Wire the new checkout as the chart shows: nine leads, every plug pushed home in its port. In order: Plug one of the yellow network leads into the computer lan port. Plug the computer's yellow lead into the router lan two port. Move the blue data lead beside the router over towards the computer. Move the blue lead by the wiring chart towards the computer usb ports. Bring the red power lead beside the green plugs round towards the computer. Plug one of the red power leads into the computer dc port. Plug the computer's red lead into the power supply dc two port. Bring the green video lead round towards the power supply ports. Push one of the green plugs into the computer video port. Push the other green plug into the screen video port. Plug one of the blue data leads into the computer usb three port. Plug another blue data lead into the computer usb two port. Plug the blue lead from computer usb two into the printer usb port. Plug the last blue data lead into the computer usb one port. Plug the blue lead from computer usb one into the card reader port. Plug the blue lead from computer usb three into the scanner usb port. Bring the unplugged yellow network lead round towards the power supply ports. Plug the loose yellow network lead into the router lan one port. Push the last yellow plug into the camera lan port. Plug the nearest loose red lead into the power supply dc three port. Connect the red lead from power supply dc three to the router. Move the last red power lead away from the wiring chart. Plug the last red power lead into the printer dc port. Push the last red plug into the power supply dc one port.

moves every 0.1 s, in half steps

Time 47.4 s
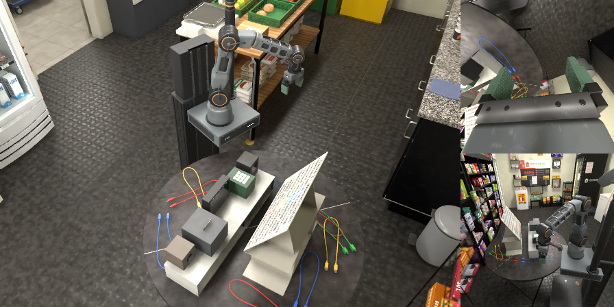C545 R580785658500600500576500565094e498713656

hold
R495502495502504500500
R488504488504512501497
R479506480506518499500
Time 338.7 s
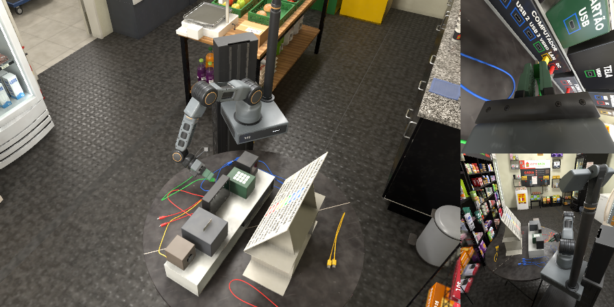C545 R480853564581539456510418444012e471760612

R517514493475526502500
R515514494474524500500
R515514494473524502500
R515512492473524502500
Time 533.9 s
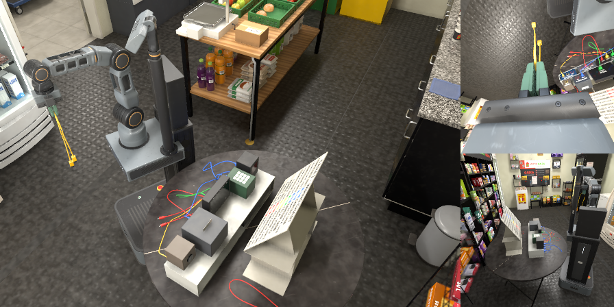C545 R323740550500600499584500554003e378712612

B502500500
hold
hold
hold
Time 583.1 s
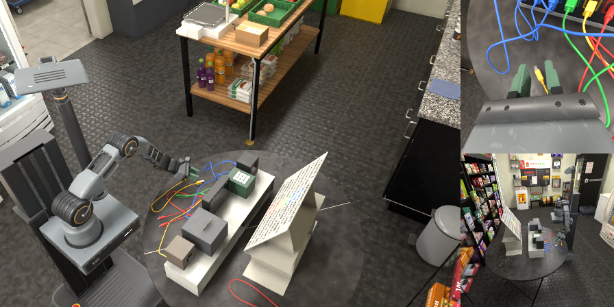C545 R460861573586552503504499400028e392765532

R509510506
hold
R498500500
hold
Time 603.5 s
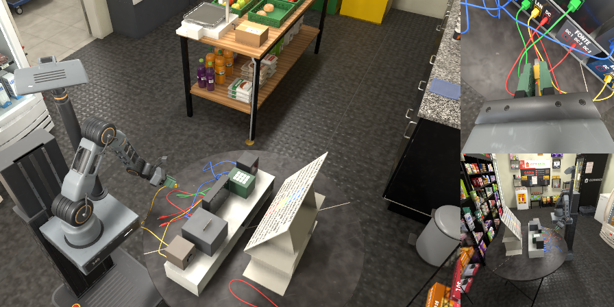C545 R435839540583556492518461410012e378734517

R482470434474520498500
R484470435474520498500
R486472435476522498500
R488476435476522500500
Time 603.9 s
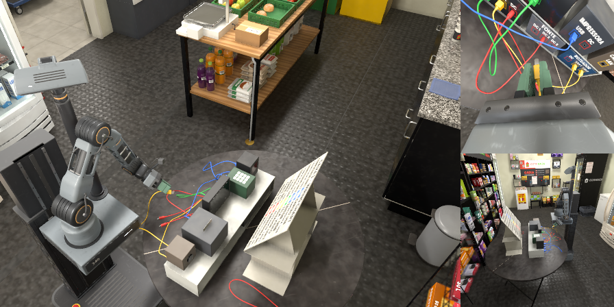C545 R431833526580552470504444417012e375729513

R492480436473520502500
R494486434473518502500
R496494435473516502500
R498498435473516504500
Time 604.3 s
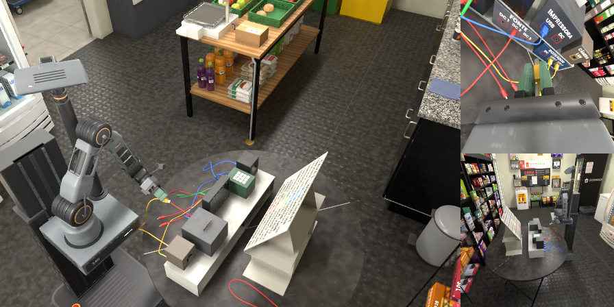C545 R430830512574545450495429430012e376729511

R502504438473516504500
R504510438473516506500
R506512440473514506500
R506512440473514506500
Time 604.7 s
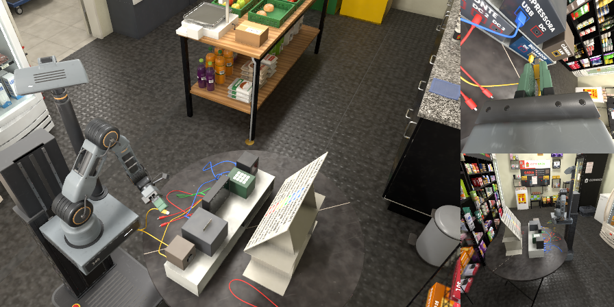C545 R431832498565536433492416447012e383733512

R504512438473514506500
R504512438473514506500
R506510440473514506500
R506510440473514506500
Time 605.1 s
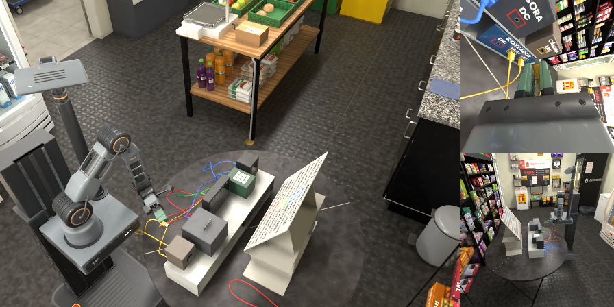C545 R432835484555523420491406467012e392739513

R507512442474514508500
R507512444474512508500
R513514447475508506500
R518516450479504505500
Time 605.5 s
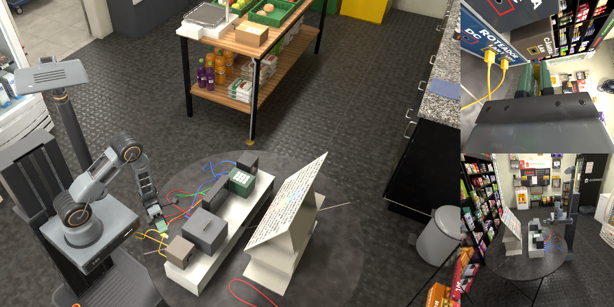C545 R434838472548509413495401486012e402748511

R517518458483502505500
R516516466485500504500
R512510476489500502500
R507508483494500501500
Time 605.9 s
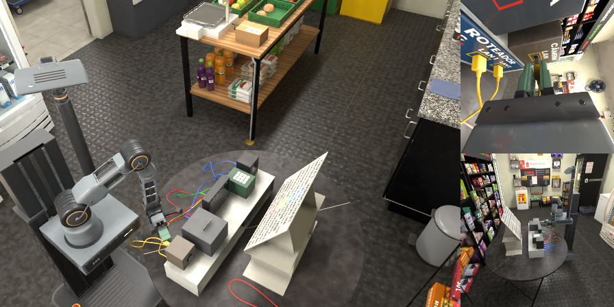C545 R437841465547502412497400496012e410755507

R503504492
hold
R500500500
hold
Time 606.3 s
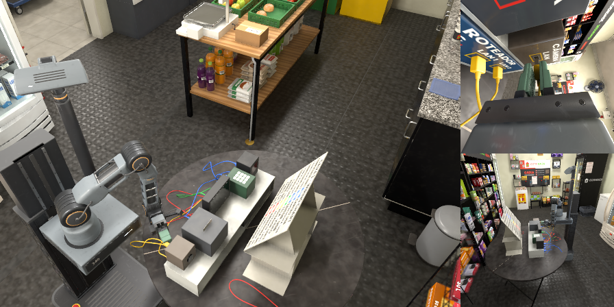C545 R438841464547501412497400497012e411756506

R500500500500500502500
hold
hold
hold
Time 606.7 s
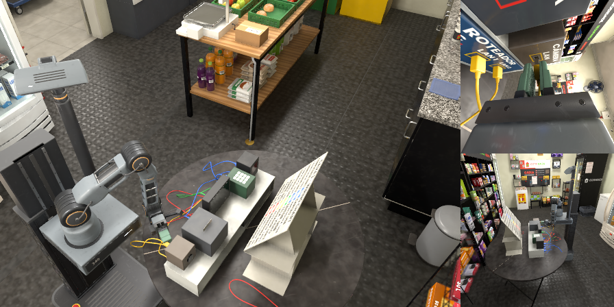C545 R438841464547502412498400497012e411756506

hold
hold
R500500498500498500500
R503500494
R505500495498498500500
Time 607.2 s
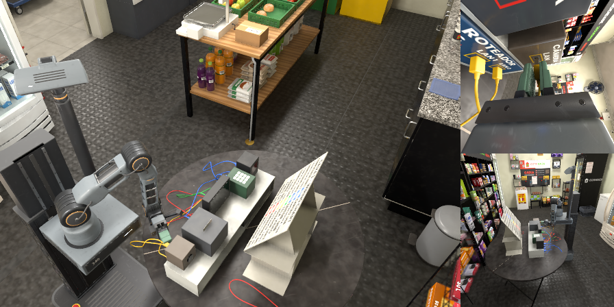C545 R438841464548501412498400497012e411756506

R505500495
R505500495
R507500497
R507500497
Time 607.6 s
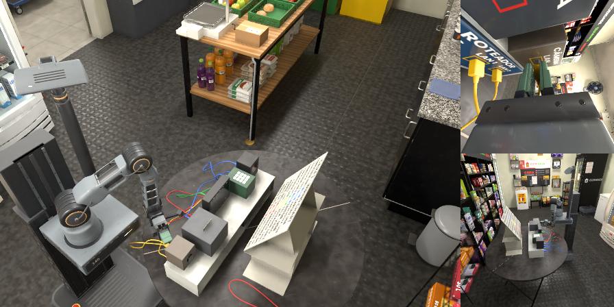C545 R439841463548501412498400498012e412756505

R509500495
R509500495500498502500
R509500495
R509500495
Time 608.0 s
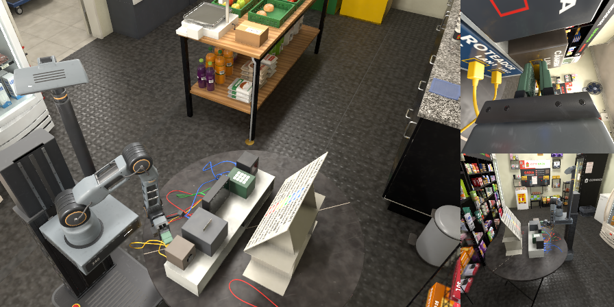C545 R440841462548501412499400498012e413756504

R511500494
R511500494
R513500492
R513500494
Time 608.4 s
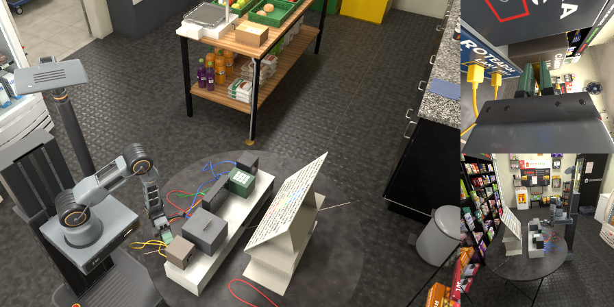C545 R441841462548501412499400498012e413756503

R513500494
hold
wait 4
R509500495
R507500497
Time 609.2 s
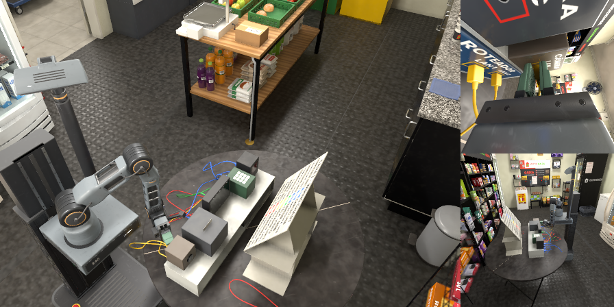C545 R441841462548501412499400498012e413756503

R505500497
R502500498
R500500500
hold
R498500502
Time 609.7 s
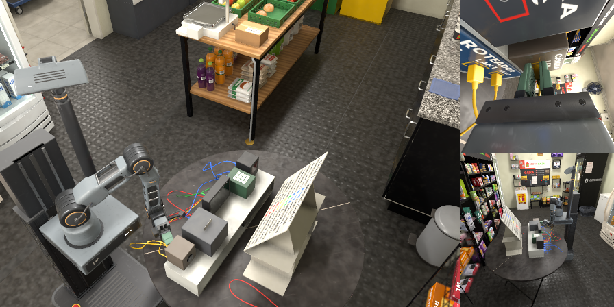C545 R441841461549501413499400498012e413756503

hold
R496500501
hold
hold
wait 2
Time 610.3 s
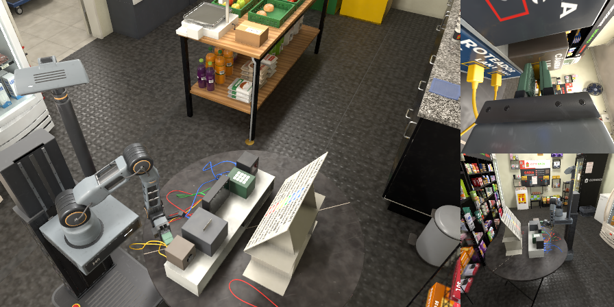C545 R441841461549501413499400498012e413756503

R498502502498502502515
R498502500496502501510
hold
hold
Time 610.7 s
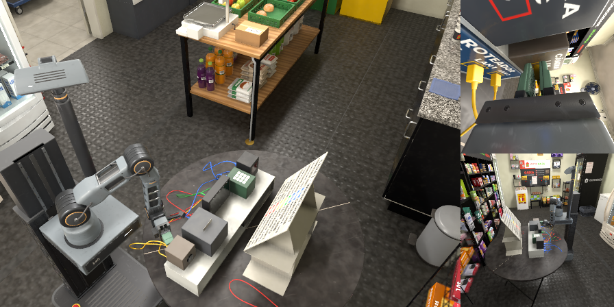C545 R441841462549499413499400500013e414757503

hold
hold
hold
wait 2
R493500515505500497500
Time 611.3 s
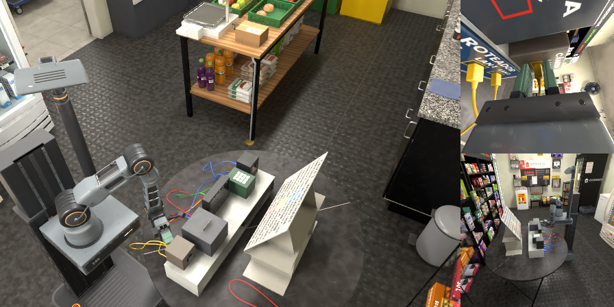C545 R441842462548500412499400500022e414757504

R483500532511500494504
R472500546518500491500
R467500553520500487500
R467500555517508482500
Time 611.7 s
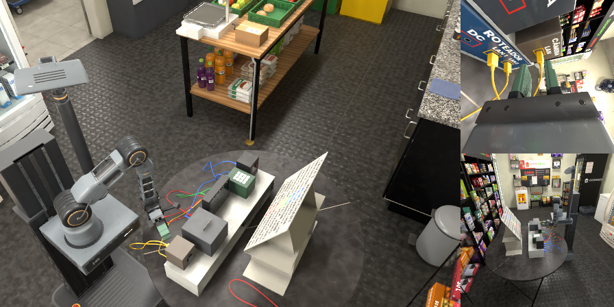C545 R434842473548507413490401487026e407754511

R471502552513516480500
R481508543509522479500
R484510538505524479500
R484512536504526478500
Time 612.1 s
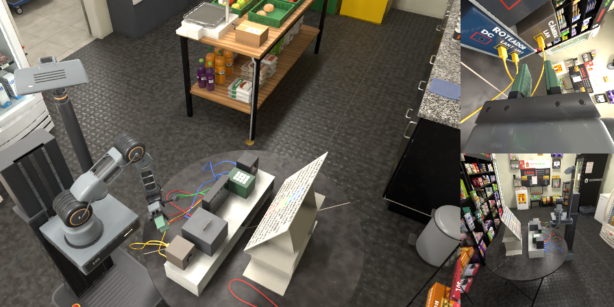C545 R430843482534506406472405484026e402756519

R484512534504526478500
R484512534503526480500
R484514534501526480500
R487514532502526478500
